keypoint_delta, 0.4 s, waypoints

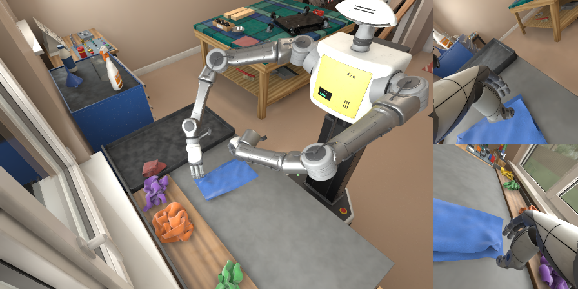R -152 989 785, 1 100 -5, 7 -5 -100, 50, tips 13 18 134, 25 84 135, 7 84 135, -11 84 131. L 51 996 891, 0 100 0, 51 0 -86, 34, tips 14 -26 134, 24 -75 135, 7 -75 135, -12 -76 131. Base. Camera 1061, -5 72 70, 100 7 0

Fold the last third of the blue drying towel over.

R512499496517499497477501509t500500500i500500500m500500500r500499500 L507501486500501500496498508t500500500i500500500m500500500r500500500 B500500500
